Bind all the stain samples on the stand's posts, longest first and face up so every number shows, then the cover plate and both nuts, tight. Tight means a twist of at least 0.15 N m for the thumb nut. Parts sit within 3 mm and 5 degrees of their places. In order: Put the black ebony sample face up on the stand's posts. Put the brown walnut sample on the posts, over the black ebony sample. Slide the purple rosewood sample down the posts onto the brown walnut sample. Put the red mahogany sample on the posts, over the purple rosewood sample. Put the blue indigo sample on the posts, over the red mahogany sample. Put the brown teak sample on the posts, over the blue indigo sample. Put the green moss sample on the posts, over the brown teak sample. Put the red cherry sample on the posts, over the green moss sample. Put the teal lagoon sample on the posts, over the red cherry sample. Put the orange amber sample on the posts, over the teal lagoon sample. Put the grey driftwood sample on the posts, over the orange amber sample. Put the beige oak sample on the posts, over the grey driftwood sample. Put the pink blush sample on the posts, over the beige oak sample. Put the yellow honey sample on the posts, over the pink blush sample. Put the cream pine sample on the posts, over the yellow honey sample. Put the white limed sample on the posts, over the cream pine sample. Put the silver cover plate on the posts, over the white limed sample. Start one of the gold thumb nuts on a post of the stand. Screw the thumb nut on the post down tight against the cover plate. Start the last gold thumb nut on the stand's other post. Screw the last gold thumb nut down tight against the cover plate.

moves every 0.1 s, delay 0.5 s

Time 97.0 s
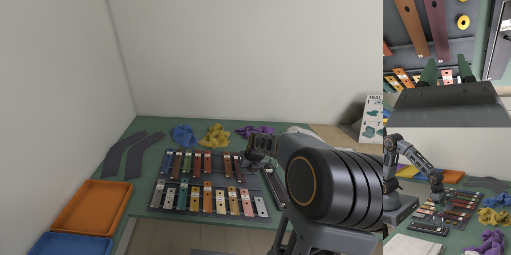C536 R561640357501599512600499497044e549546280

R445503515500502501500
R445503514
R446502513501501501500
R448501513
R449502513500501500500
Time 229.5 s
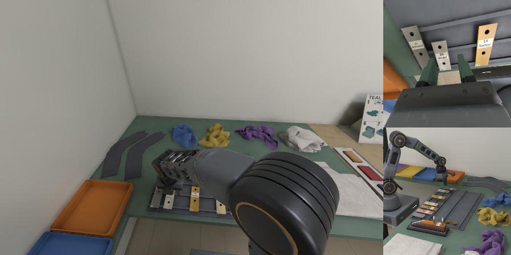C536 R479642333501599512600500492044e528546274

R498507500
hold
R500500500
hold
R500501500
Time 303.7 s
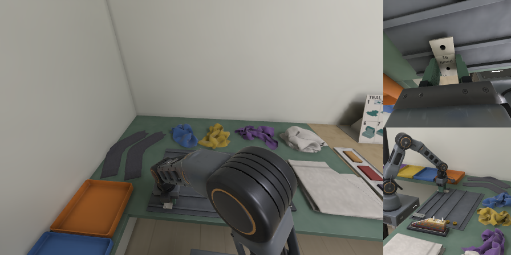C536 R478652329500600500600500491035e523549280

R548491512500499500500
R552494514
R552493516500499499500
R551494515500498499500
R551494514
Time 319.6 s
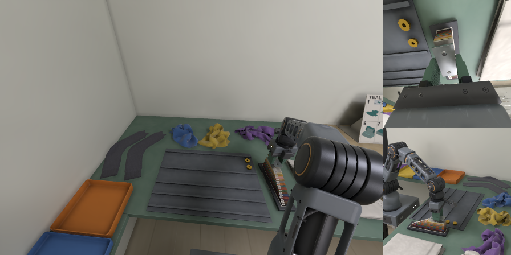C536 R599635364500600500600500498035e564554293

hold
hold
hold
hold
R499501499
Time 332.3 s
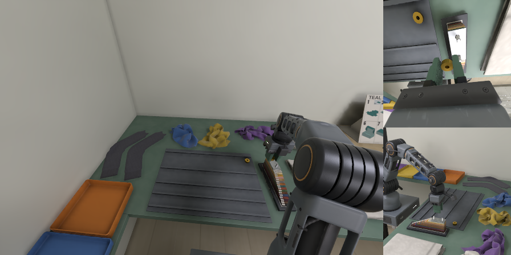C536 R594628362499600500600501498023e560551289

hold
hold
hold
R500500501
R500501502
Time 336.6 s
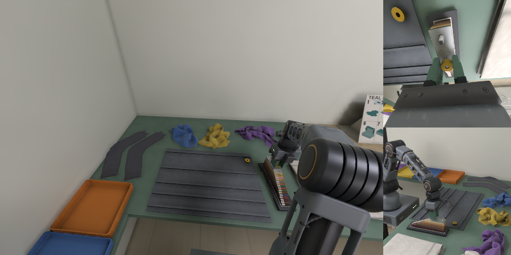C536 R599634359500600500600500498023e563552290

R501502501500542500500
R501502501500545500500
R501502501500546500500
R500501500500547500500
R500501500500545500500
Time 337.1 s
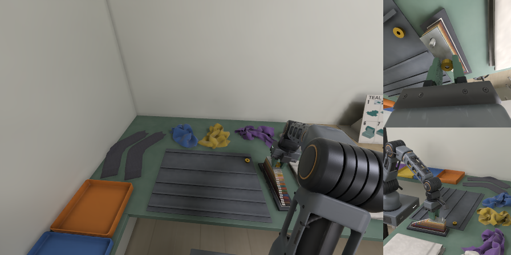C536 R599634359500600500592500461023e563552290

R500501501500540500500
R500502501500533500500
R500502501500519500500
hold
R500502501500501500500
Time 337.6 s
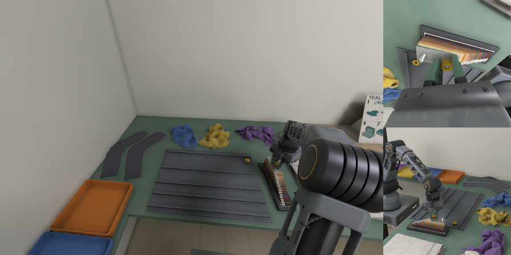C536 R599634359500600500534500406023e563552290

hold
R500502501500501500500
R500502501500509500500
R500502501500520500500
R499502500500532500500
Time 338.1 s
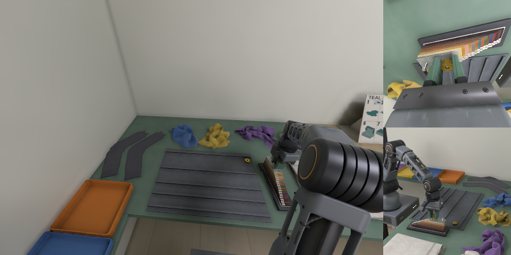C536 R599634359500600500496500400023e563552290

R499502500500540500500
R499502500500545500500
R499502500500546500500
R499502500500546500500
R499502500500546500500
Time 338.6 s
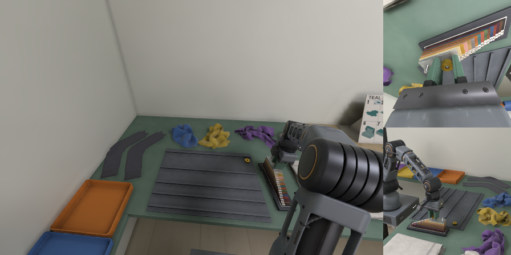C536 R599634359500600500475500403023e563552290

R499502501500546500500
R499502501500545500500
R499502501500537500500
R499502501500527500500
R499502501500515500500
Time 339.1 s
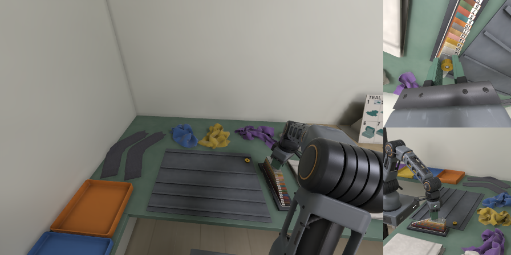C536 R599634359500600500412500452023e563552289

hold
hold
R500502501500500500515
R500502501500500500508
hold
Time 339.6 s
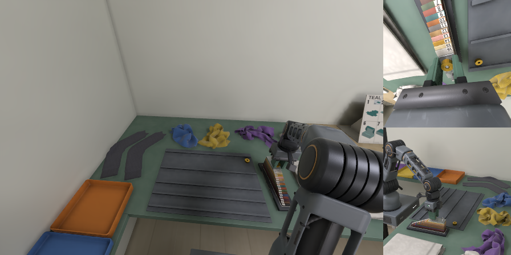C536 R599634359500600500401500515023e563552290

hold
hold
hold
hold
hold
hold
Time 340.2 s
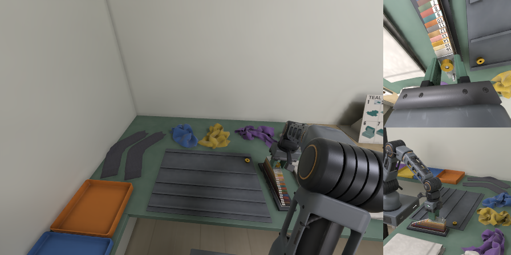C536 R599635359500600500402500518035e563552290

R500500500500488500500
R500500500500475500500
R500500500500461500500
R500500500500451500500
R500499500500446500500
R500499500500445500500
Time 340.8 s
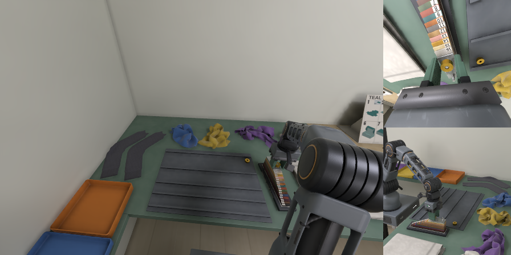C536 R599635359500600500401500516031e563552290

R500500500500445500500
R500500500500445500500
R500500500500445500500
R501500500500445500500
R501500500499445500500
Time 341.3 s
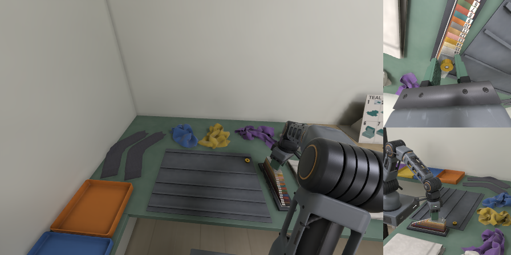C536 R599635359501600500421500439031e563552289

R500500500499445500500
R500500500500445500500
R500500500500445500500
R500500500500445500500
R500500501500445500500
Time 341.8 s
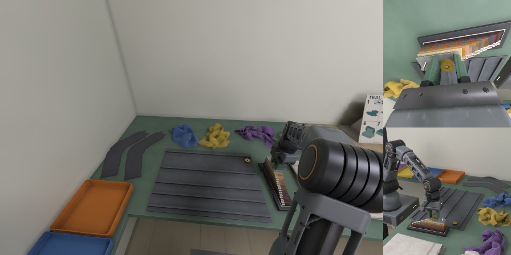C536 R599635359500600500510500400031e563552289

R500500500500445500500
R500500500500445500500
R499500500500445500500
R500499500500445500500
R500499500500445500500
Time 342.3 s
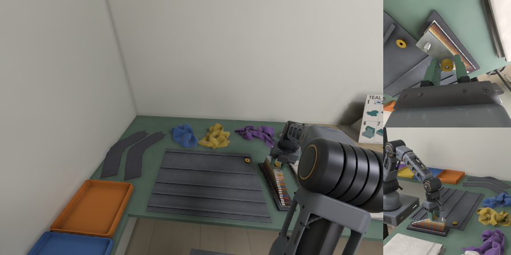C536 R599635359500600500590500456031e563552289

R500500500500445500500
R500500500500445499500
R500500500500445499500
R500500500500445500500
R500500500500445500500
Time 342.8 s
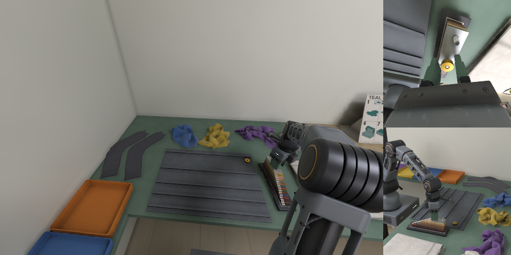C536 R599634359500600500585500552031e563552289

R500499500500445500500
R500499500500447500500
R500500500500456500500
R500500500500467500500
R500500500500482500500
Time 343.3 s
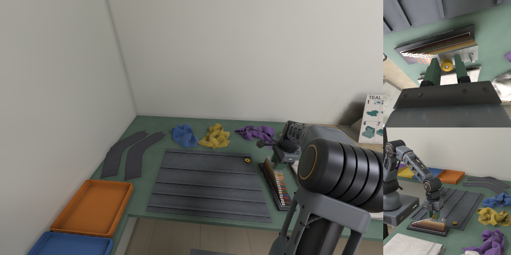C536 R599635359500600500501500600031e563552289

hold
hold
R500500500500500500497
hold
hold
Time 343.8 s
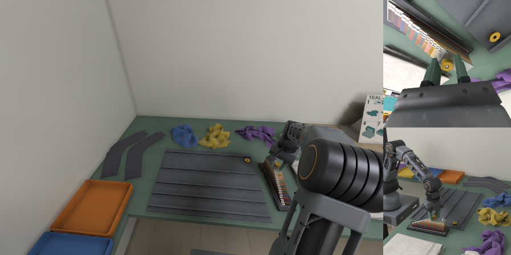C536 R599634359500600500430500571031e563552289

hold
R500500500500500500497
hold
R500500500500500500497
hold
hold
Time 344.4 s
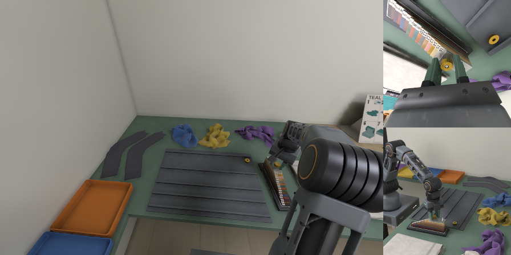C536 R599634359500600500428500570028e563552290

R500500500500500500497
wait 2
R500500500500512500500
R500500500500525500500
R500500500500539500500
R499499500500549500500
R499499500500554500500
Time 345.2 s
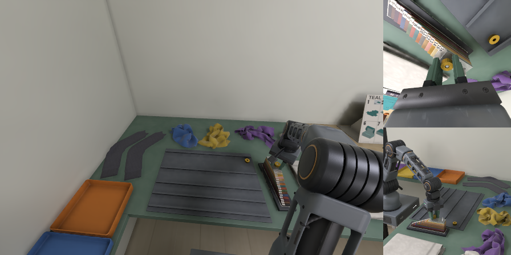C536 R599634359500600500428500570024e563552290

R499499500500555500500
R499500500500556500500
R500500500500556500500
R500500500500555500500
R500500500500555500500
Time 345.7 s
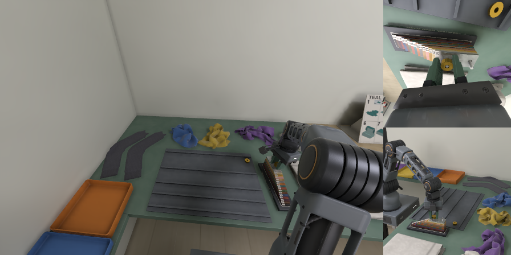C536 R599634359500600500483500598024e563552289

R500500501500556500500
R500500501500556500500
R500500501500555500500
R500500501500555500500
R500501501500555500500
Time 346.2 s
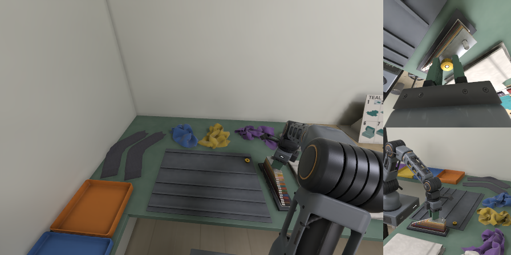C536 R599634359500600500575500567024e563552289

R500501501501556500500
R500501501501556500500
R500501501500556500500
R500501501500555500500
R500501501500555500500
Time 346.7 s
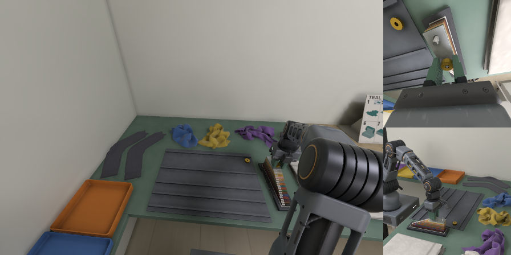C536 R599634359500600500596500472024e563552290

R500501501500555500500
R500500501500555500500
R500500501500555500500
R500500501501555500500
R500500501501556500500
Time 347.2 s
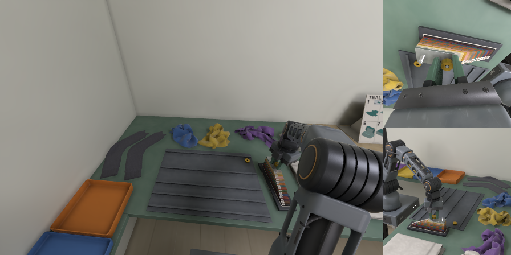C536 R599635359500600500526500403024e563552290

R500501501500556500500
R500501501500555500500
R500501501500554500500
R500501500500545500500
R500501500500532500500
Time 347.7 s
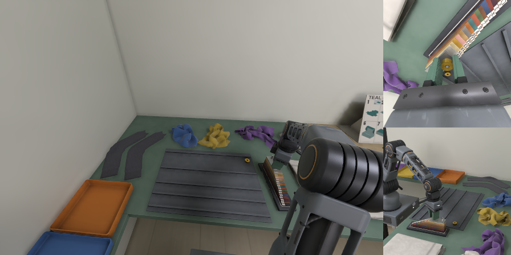C536 R599635359500600500432500427024e563552290

R500501500500517500500
R500501500500506500500
hold
hold
R500500500
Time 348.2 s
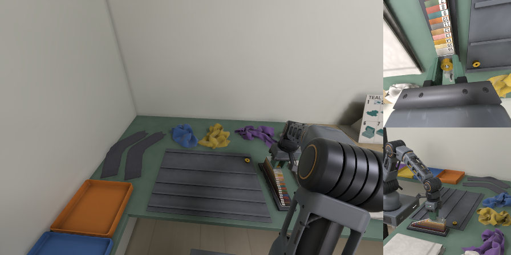C536 R599635359500600500400500509024e563552290

R500499500
R500498500
R499498501
hold
hold
R499497500500500500508
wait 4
R500500500
R501501500500494500500
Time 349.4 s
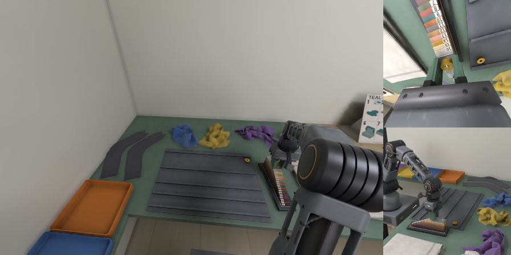C536 R599635359500600499402500519024e563552289

R501500500500483500500
R500500500500469500500
R500500500500455500500
R500500500500447500500
R500500500500445500500
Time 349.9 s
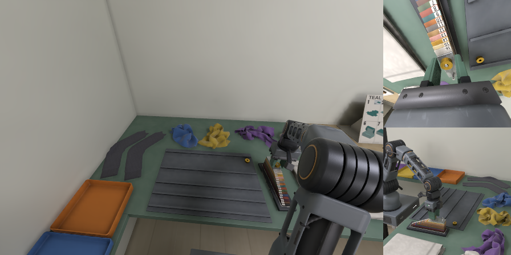C536 R599634359500600500402500518032e563552289

R500500500500445500500
R500500500500445500500
R500500500500445500500
R500500500500445500500
R500500500500445500500
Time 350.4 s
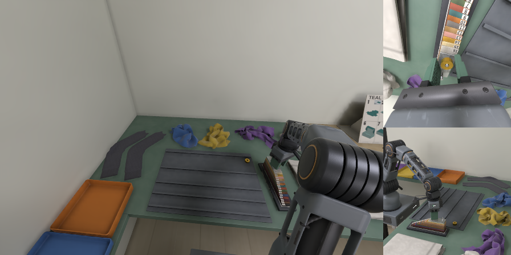C536 R599634359500600500414500449032e563552289

R500500500500444500500
R500501500500444500500
R500501500500445500500
R501500500499445500500
R501499500499445500500
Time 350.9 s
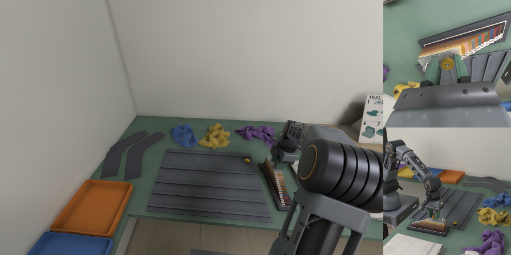C536 R599634359500600500498500400032e563552289

R500500500500445500500
R500500500500445500500
R500500500500444500500
R500500500500445500500
R500500500500445500500
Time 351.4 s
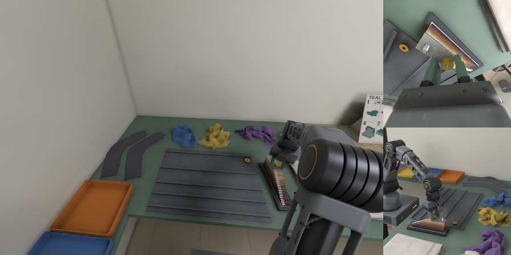C536 R599634359500600500589500455032e563552290

R500500500500445500500
R500501501500444500500
R500501500500445500500
R500500500500445500500
R500499500500445500500
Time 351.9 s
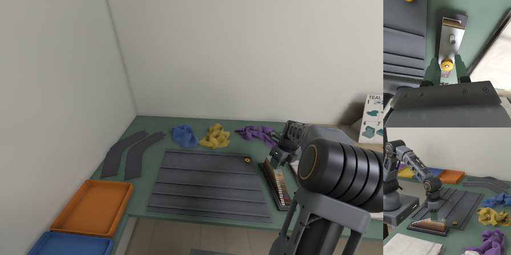C536 R599634359500600500590500543032e563552289

R500500500500444500500
R500500500500444500500
R500500500500451500500
R500500500500462500500
R500500500500475500500
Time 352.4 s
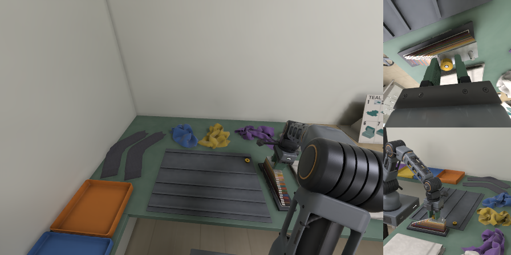C536 R599634359500600500511500599032e563552290

hold
R500500500500497500500
hold
R500500500500500500497
hold
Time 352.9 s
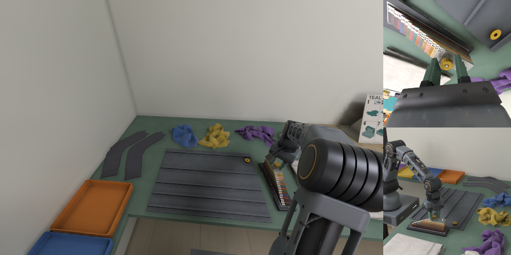C536 R599634359500600500432500573032e563552290

hold
hold
R500500500500500500497
hold
R500500500500500500497
hold
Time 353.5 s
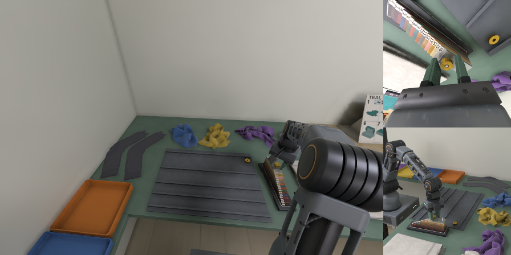C536 R599634359500600500428500569032e563552290

R500500501500500500497
hold
hold
hold
R500500501501512500500
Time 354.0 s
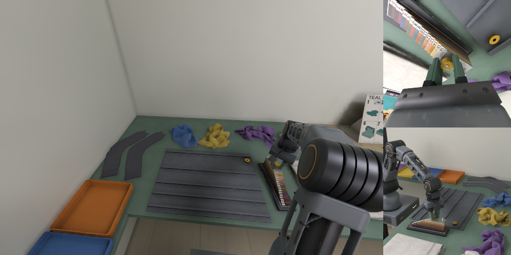C536 R599634359500600499428500569024e563552290

R500500501501525500500
R500500501500539500500
R499500501500550500500
R499500501500555500500
R499500501500556500500
R499500501500556500500
R499500501501556500500
R499500501501557500500
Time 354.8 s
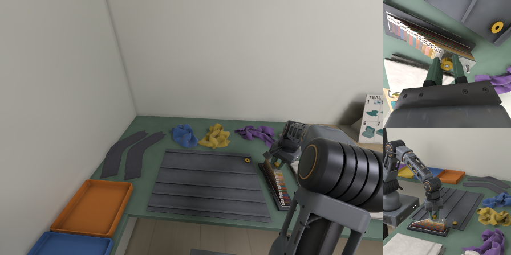C536 R599634359500600500454500589024e563552290

R499500501500557500500
R499500501500556500500
R500500501500556500500
R500500501500556500500
R500500500501555500500
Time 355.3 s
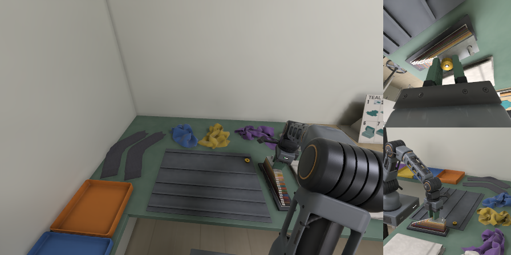C536 R599634359500600500550500586024e563552290

R500500500501555500500
R500500499500556501500
R500500499500556501500
R499501500500555500500
R499501500500555500500
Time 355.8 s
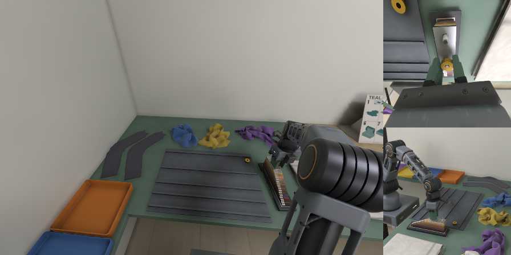C536 R599635359500600500600500501024e563552290

R499500500500556500500
R499500500500556500500
R499500500500555501500
R499500500500555501500
R499500500500555500500
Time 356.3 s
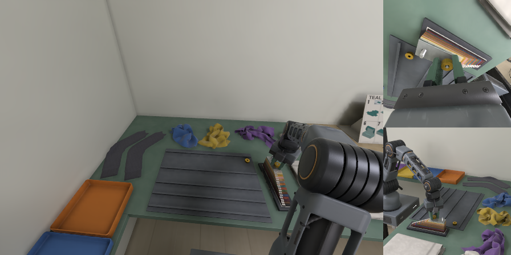C536 R599635359500600500554500416024e563552289

R500500500500556500500
R500500500500556500500
R500500500500555500500
R500500501500553500500
R500500501500544500500
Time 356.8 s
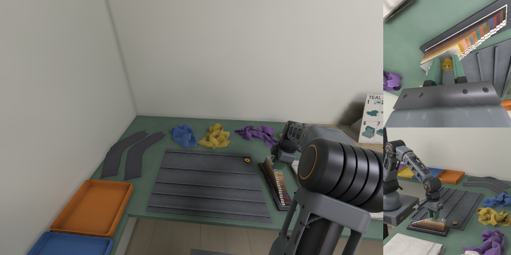C536 R599635359500600500457500410024e563552290

R500500501500533500500
R500500501500518500500
hold
hold
R500500501501500500508
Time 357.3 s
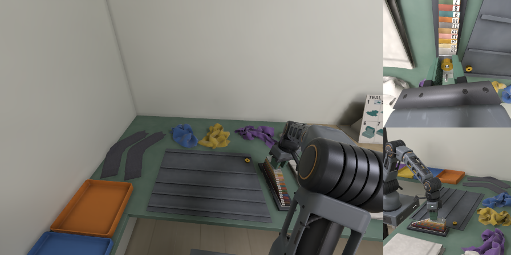C536 R599635359500600500401500488024e563552290

hold
hold
hold
hold
hold
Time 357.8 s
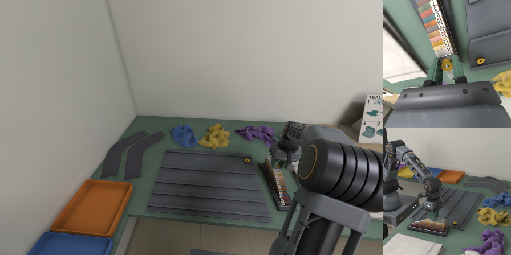C536 R599635359500600500402500519024e563552290

hold
hold
R500500500500498500500
R500500500500488500500
R500500500500476500500
R500500499500462500500
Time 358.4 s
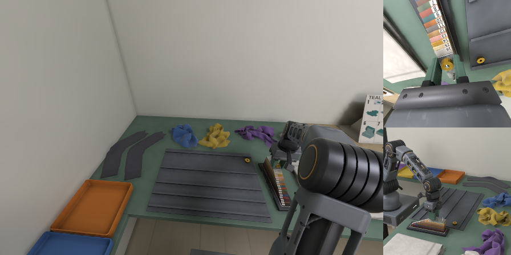C536 R599635359500600500402500519031e563552289

R500500499500450499500
R500500500500445499500
R500500501500445500500
R500500501500445500500
R500499500500445500500
